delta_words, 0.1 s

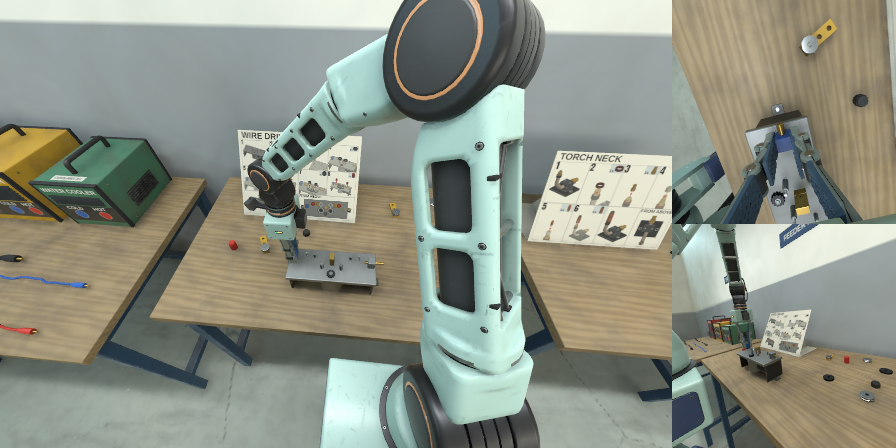R -119 570 378, 1 100 0, 8 0 100, 20. Base. Camera 691, 0 76 65, 100 0 0

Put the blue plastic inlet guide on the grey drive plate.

R left 1 down 3 close 20 B500500500
